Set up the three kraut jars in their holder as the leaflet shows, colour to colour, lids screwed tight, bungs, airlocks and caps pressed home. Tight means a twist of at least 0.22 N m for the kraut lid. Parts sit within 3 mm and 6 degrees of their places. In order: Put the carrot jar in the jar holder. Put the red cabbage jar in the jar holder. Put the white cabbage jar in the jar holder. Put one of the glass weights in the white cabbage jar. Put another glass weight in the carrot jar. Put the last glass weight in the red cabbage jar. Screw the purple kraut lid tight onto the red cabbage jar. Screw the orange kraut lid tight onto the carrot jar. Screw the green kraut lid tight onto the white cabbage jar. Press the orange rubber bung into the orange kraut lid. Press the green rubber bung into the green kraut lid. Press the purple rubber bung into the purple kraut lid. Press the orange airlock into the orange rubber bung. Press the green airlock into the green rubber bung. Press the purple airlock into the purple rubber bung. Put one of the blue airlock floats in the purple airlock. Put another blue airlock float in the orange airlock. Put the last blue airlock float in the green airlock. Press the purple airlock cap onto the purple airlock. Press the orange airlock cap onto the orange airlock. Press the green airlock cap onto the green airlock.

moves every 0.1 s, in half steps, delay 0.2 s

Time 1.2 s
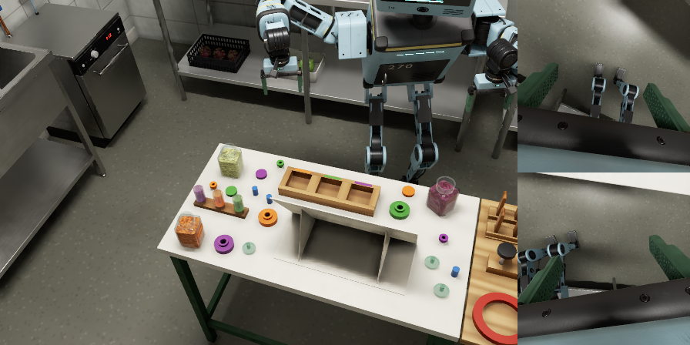C549 R486790597500600500400500501110e481744674 L654799565500600500400500501110e718778591

hold
R500496500 L500494500
R500484500e489504499 L500482500e499484503
R501468502e482500497 L501468502e499468504
R499456503498500501500e484488497 L499456503498500501500e497458505
R500450500e489478497 L500450500e495456506
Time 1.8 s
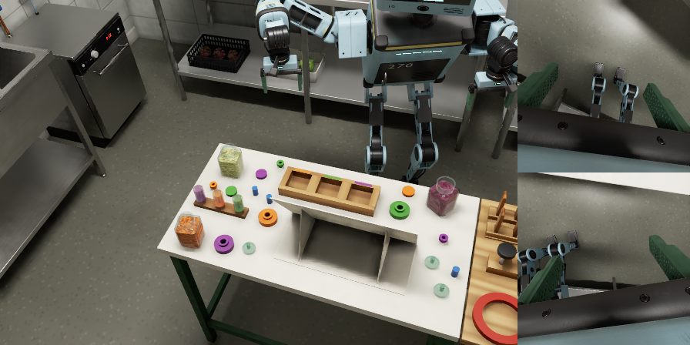C549 R487788597500600500400500501110e480744674 L654796565500600500400500501110e718776591

R500450500e492472496 L500450500e495454506
R500458500e495470497 L500458500e497458505
R500462500e496470499 L500460500e497460505
R500464500e494470500 L500462500e498462507
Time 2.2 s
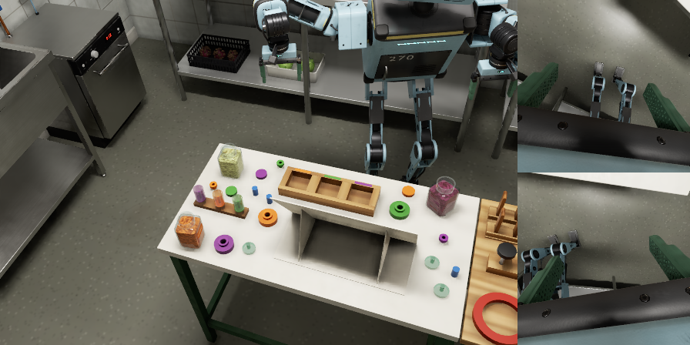C549 R486777598500600499400500501110e478740673 L654785565500600499400500501110e717766592

R500458500e494466500 L500458500e498458507
R500458500e496464499 L500458500e497456509
R500460500e496464501 L500462500e496460508
R500464500e496466499 L500466500e496464508
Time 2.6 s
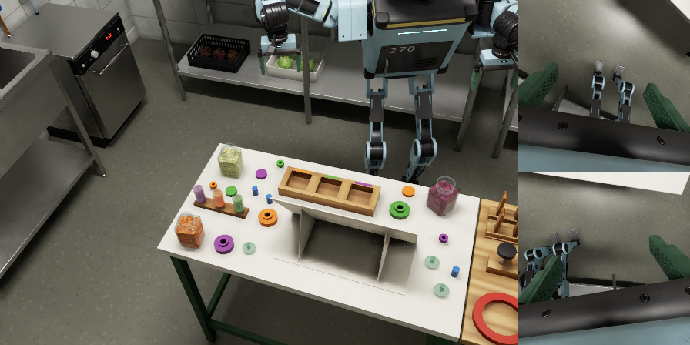C549 R486767598500600499400500501110e477732672 L654775565500600499400500501110e716757594

R499470498e496466499 L500472500e497466509
R501486497e493474498 L499486498e499474511
R501498497502500499500e494490495 L499500496502500499500
R499504498
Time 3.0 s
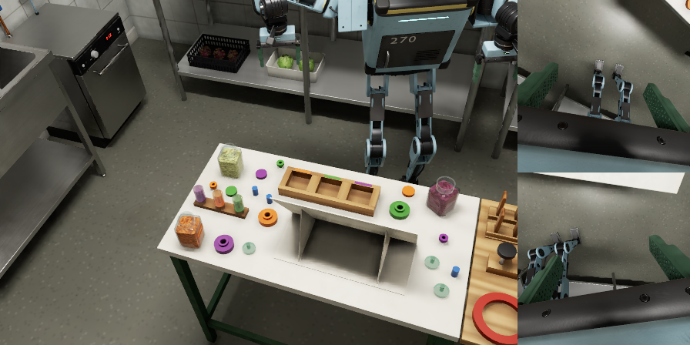C549 R486760598500600499400500501110e476724672 L654769565500600499400500501110e716749596

hold
hold
hold
B501499500
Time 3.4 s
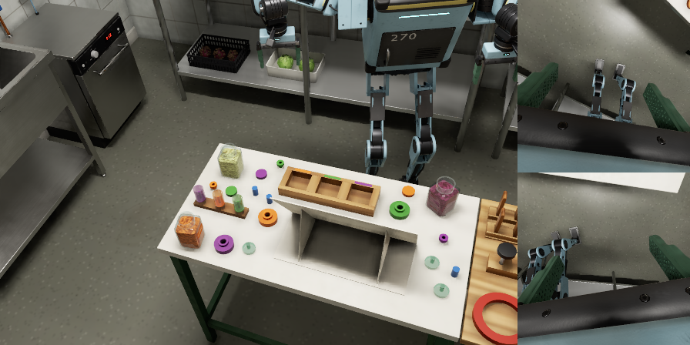C549 R486761597500600500400500501110e475723671 L654769565500600500400500501110e715748596

B506497498
B514492494
L499500496 B523487491
B532482488
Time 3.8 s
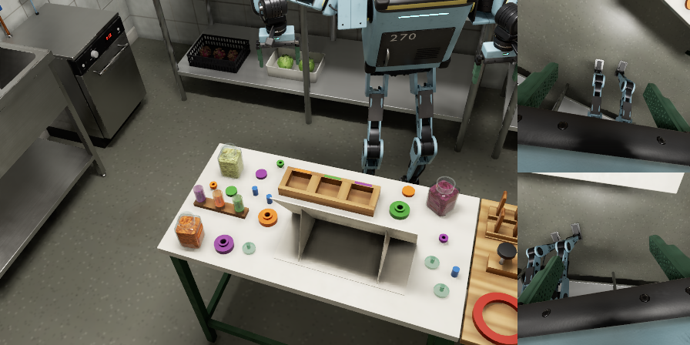C549 R485760597500600500400500502110e475723671 L652769564500600500400500502110e715748595

B539478485
B545475482
B550472480
B554469479
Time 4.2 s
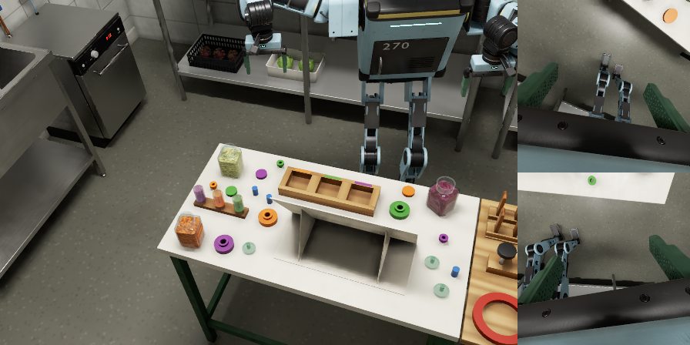C549 R473761587500600500400500506110e466723663 L639769547500600500400500506110e704748579

B556468478
B558467478
R500500500 B558467478
B556468478
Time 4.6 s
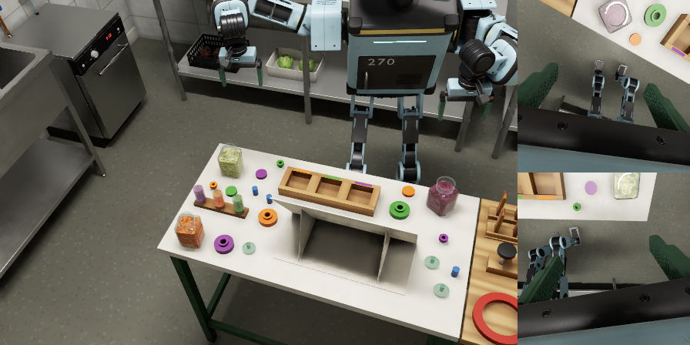C549 R452761572500600500401500512110e452723649 L615769522500600500401500512110e683748550

B552470479
B548472481
B543476483
B537479485
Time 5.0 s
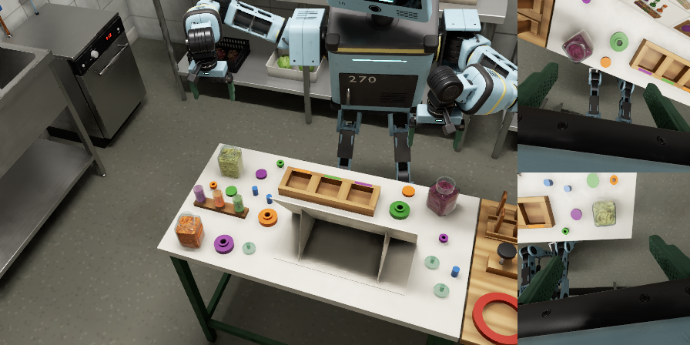C549 R431761559500600500402500519110e435723636 L589769497500600500402500519110e659748521

B530483488
B522488492
B513493495
hold
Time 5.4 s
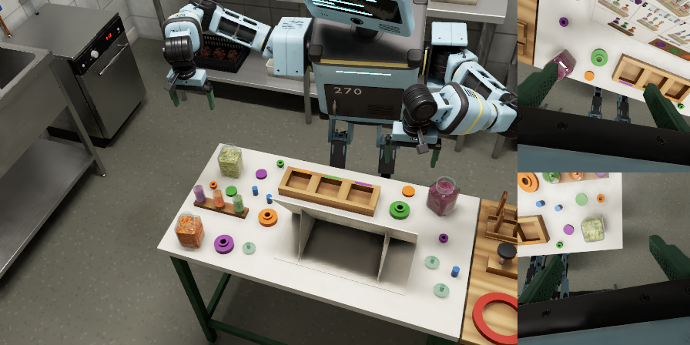C549 R416761551500600500403500523110e423723627 L572769483500600500403500523110e641748502

hold
hold
hold
hold
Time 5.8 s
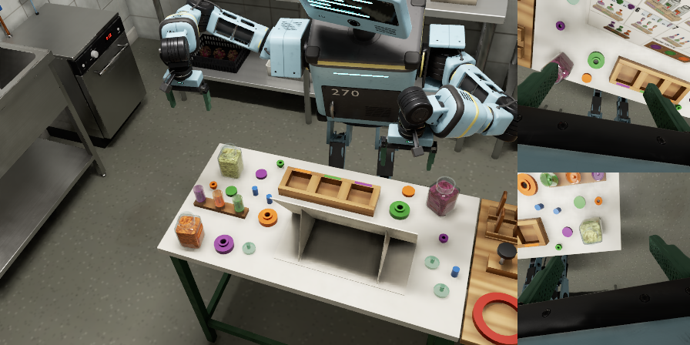C549 R415761551500600500403500524110e420723626 L571769482500600500403500524110e638748499

hold
hold
hold
hold
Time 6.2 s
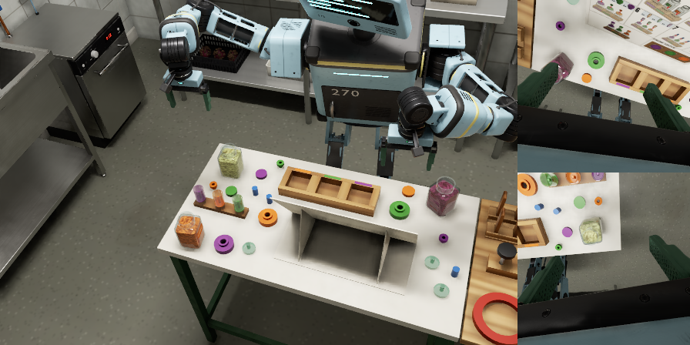C549 R415761551500600500403500524110e420723626 L570769482500600500403500524110e638748499

hold
E502503
E513521
E531551
E549579
E557592
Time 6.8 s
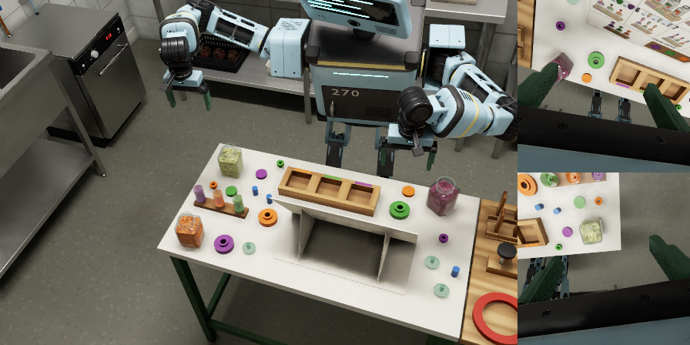C549 R415761551500600500403500524110e420723626 L570769482500600500403500524110e638748499

E552584
E535556
hold
hold
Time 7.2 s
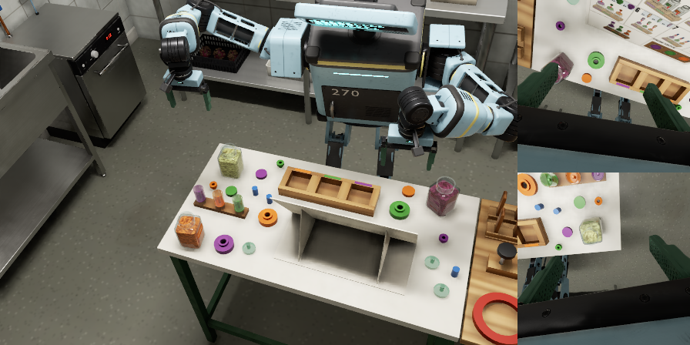C549 R415761551500600500403500524110e420723626 L570769482500600500403500524110e638748499

hold
hold
hold
hold
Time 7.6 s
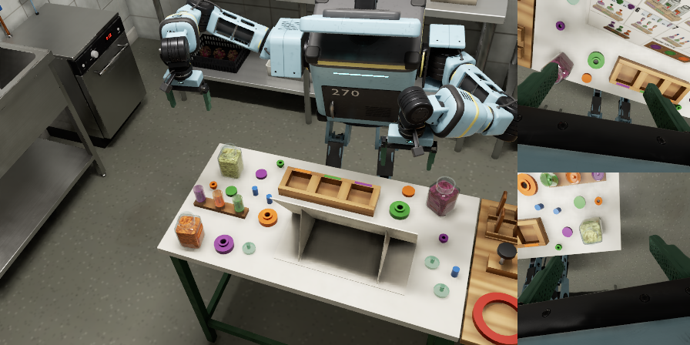C549 R415761551500600500403500524110e420723626 L570769482500600500403500524110e638748499

hold
R500502500
R499506502500502500500
R498512507500502502500
R495518512502504501500e500506510
R493526514502506501500e501504514
R496532517501506504500e500510516
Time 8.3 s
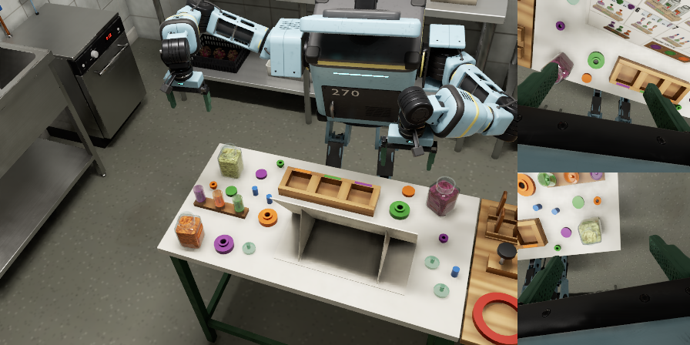C549 R414763552499600500403499525110e420724627 L570769482500600500403500524110e638748499

R498538519501506504500e498516519
R498544519502508501500
R501548520502508501500
R505552519502506501500e496524519
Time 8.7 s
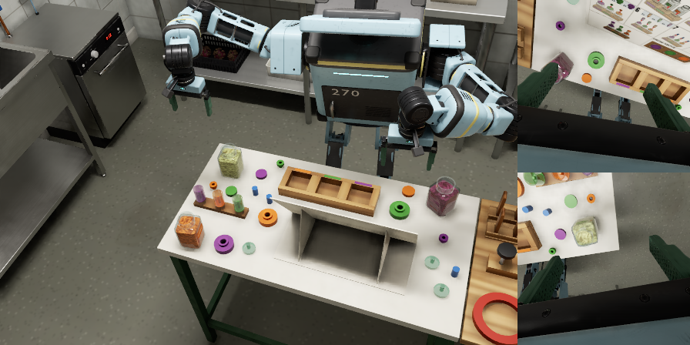C549 R414770556497600502405497530110e420727630 L570769482500600500403500524110e638748499

R509554519502504501500e494532518
R514556517500504502500e496530517
R518558516e498528517
R524556513500502500500e497530513
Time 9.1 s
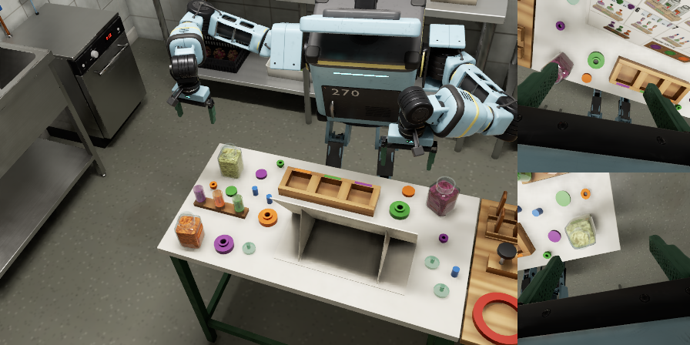C549 R415782560496600503406495534110e419732635 L570769482500600500403500524110e638748499

R527556510500500498500e496532509
R530552507e496528507
R534546506500498498500e495528505
R534542504499496496500e495528505
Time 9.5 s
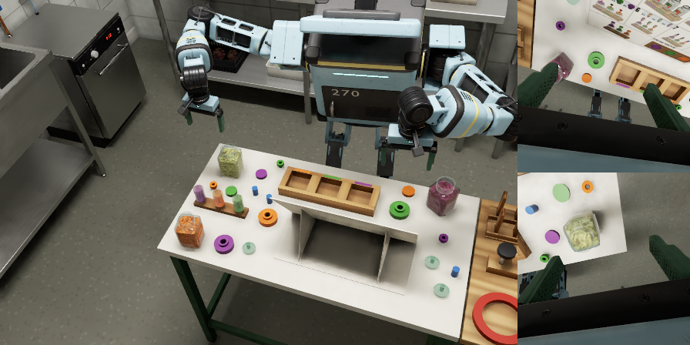C549 R420795563497600503406496535110e419739638 L570769482500600500403500524110e638748499

R534538504497496497500e497528505
R533532502e497520505
R529528501498498499500e498514500
R525522500500496498500e497512497
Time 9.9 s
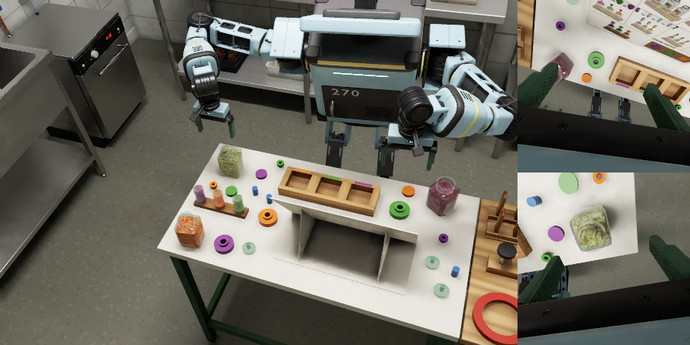C549 R428804564498600501405498533110e418745639 L570769482500600500403500524110e638748499

R520516499500496498500e497512497
R515512501e498510500
R508506500498500499500
hold
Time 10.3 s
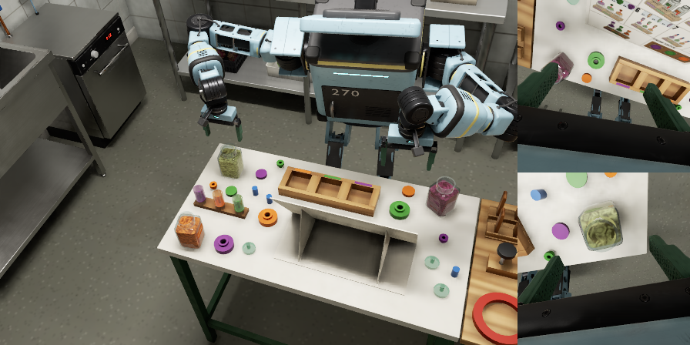C549 R433809564499600501405499530110e417748638 L570769482500600500403500523110e638748499

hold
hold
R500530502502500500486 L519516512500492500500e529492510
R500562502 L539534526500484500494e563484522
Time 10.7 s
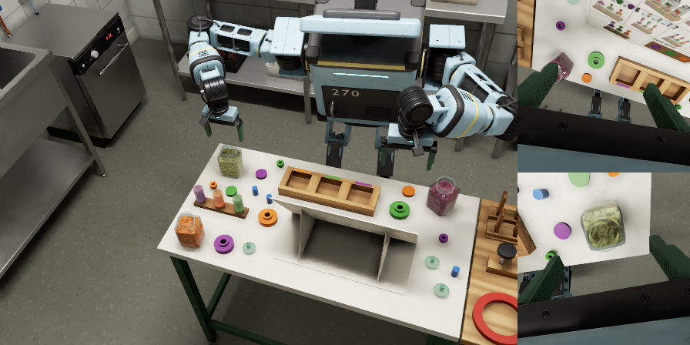C549 R434809564500600500405500531110e417748639 L570769482500600500403500524110e638748499

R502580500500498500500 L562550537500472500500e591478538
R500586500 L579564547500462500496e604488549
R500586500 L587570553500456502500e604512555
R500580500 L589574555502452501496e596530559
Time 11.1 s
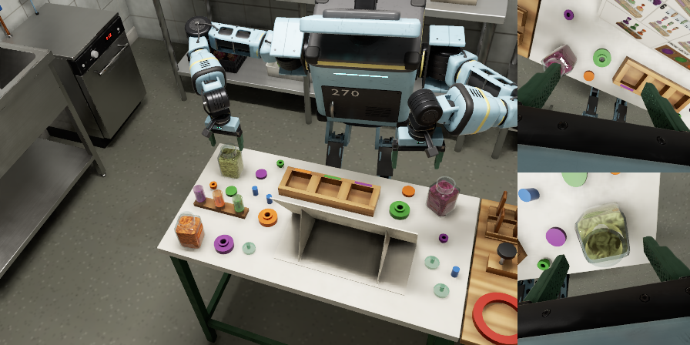C549 R434823564500600500405500530096e416750637 L581778488500600500400500507100e650745503

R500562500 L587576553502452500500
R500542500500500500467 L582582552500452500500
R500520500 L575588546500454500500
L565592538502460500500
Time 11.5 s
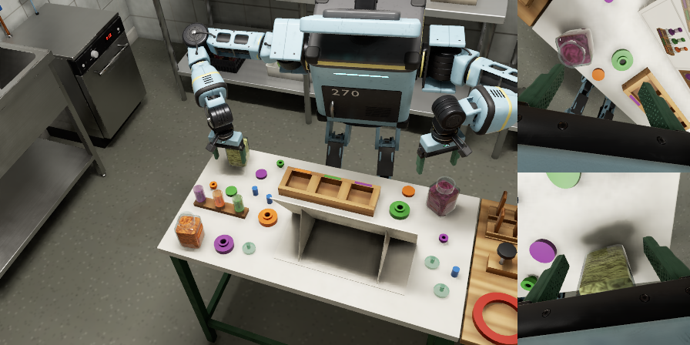C549 R434839564500600500404500530096e414753632 L600795500500600500404500471096e672750517

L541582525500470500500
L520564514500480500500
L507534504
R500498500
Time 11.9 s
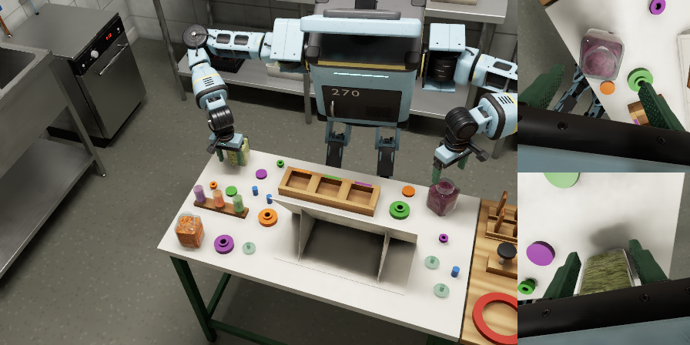C549 R434840564500600500405500530063e414754631 L612814508499600500416499446096e685758531

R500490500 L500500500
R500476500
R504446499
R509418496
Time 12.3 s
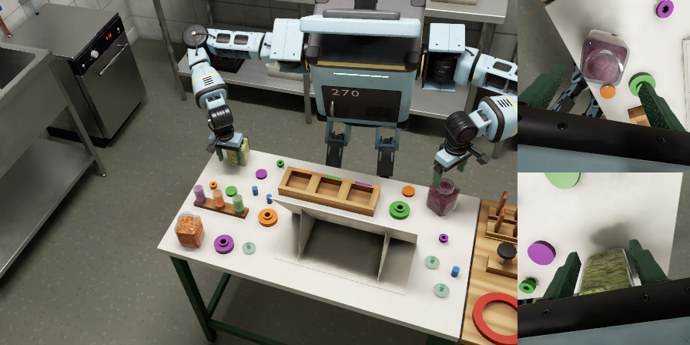C549 R434839564500600500405500530063e414754631 L612816508500600500417500444096e686759532

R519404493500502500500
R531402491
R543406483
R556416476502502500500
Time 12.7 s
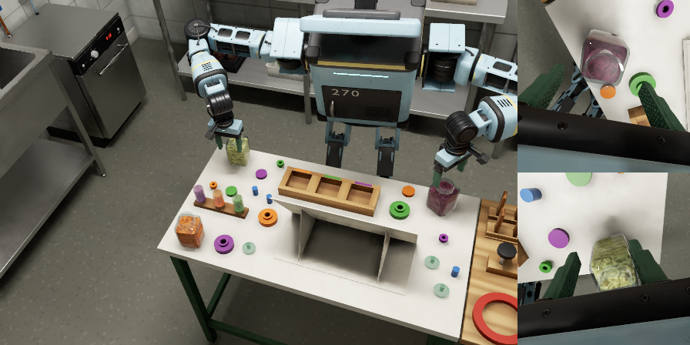C549 R437820563500600500405500531063e416750635 L612816508500600500417500444096e686759532

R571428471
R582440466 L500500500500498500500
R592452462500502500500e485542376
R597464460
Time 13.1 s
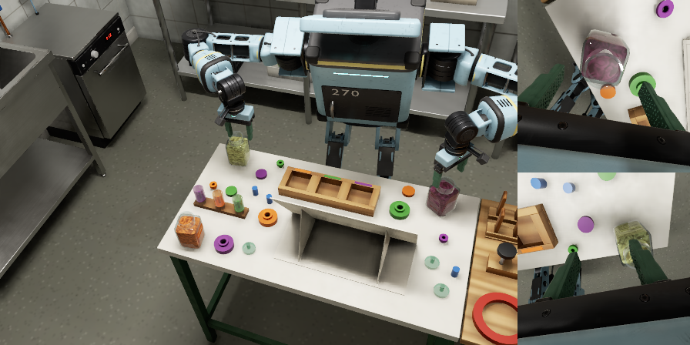C549 R450803557500600500405500532063e413754627 L612816508500600500417500444096e686759532

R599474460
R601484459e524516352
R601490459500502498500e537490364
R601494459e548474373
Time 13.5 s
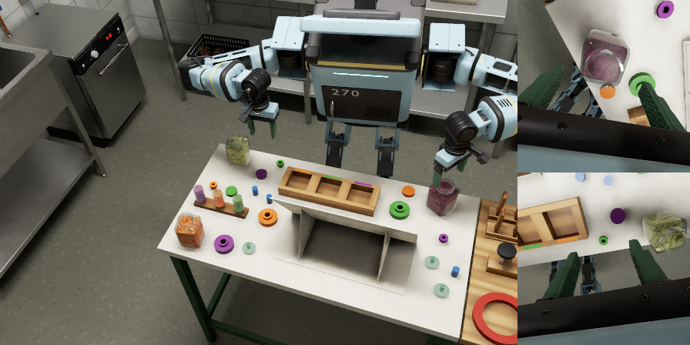C549 R471795549500600500405500532063e412763597 L612816508500600500417500444096e686759532

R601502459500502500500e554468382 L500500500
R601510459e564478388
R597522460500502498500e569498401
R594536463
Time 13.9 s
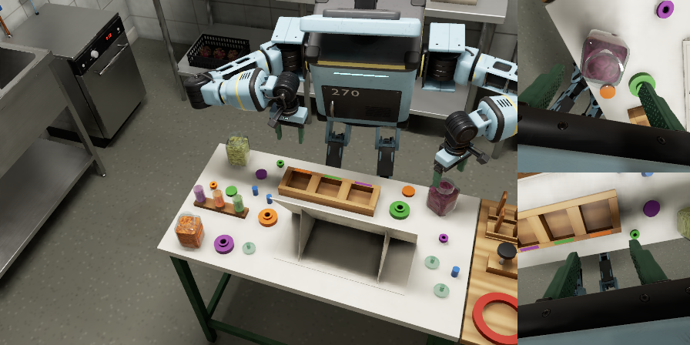C549 R494795540499600500406499534063e422758568 L612816508500600500417500444096e686759532

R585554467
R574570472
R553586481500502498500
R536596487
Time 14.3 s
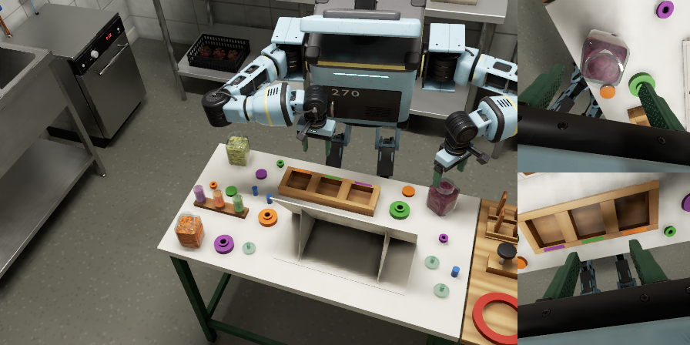C549 R514804532499600501406499535063e438761548 L612816508500600500417500444096e686759532

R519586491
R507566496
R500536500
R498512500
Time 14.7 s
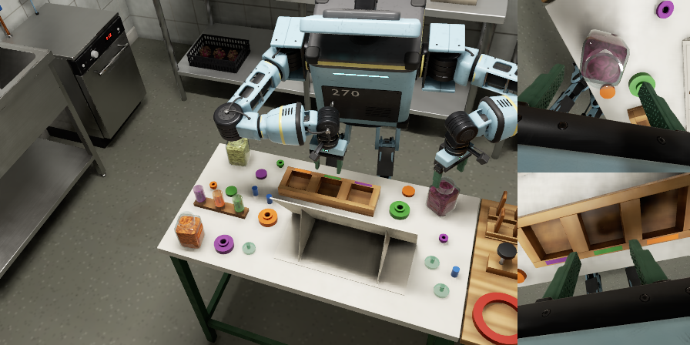C549 R521823529500600501407499536063e445772543 L612816508500600500417500444096e686760532

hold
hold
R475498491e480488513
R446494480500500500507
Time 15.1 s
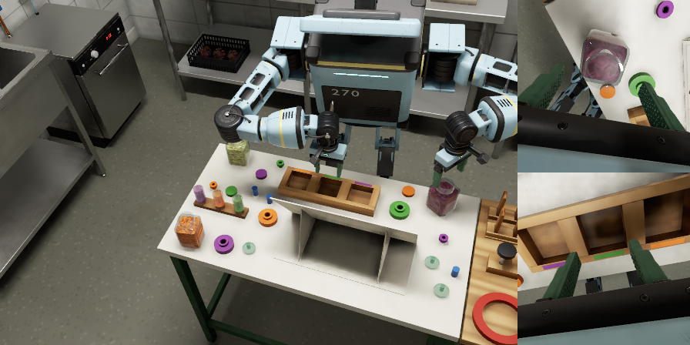C549 R521826529500600500407500536063e445775544 L612816508500600500417500444096e686759532

R417490470500498500500
R395486463500496500506
R384484460500496500500
R381484458500496500506
